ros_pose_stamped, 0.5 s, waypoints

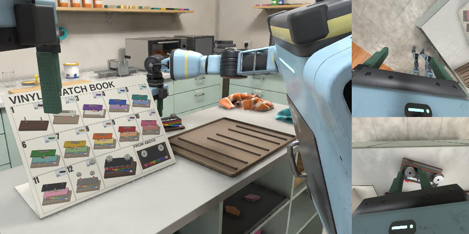R 533 -580 63, 0 1 -100, -39 -92 -1, 38. L 451 300 335, 1 0 -100, 0 -100 0, 110. Base. Camera 230 571 434, 18 -94 -30, -98 -19 0
right_pose: {position: {x: 0.5335, y: -0.5799, z: 0.0634}, orientation: {x: -0.980, y: 0.196, z: 0.000, w: 0.003}}
right_gripper: {position: 0.0379}
left_pose: {position: {x: 0.4508, y: 0.3004, z: 0.3352}, orientation: {x: -1.000, y: 0.001, z: -0.003, w: 0.001}}
left_gripper: {position: 0.1100}
base: {forward: 0.0000, left: 0.0000, turn_left: 0.000}

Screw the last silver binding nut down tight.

right_pose: {position: {x: 0.5337, y: -0.5795, z: 0.0631}, orientation: {x: -0.981, y: 0.196, z: 0.000, w: 0.003}}
right_gripper: {position: 0.0000}
left_pose: {position: {x: 0.4507, y: 0.3005, z: 0.3346}, orientation: {x: -1.000, y: 0.001, z: -0.003, w: 0.001}}
base: {forward: 0.0001, left: 0.0001, turn_left: 0.000}
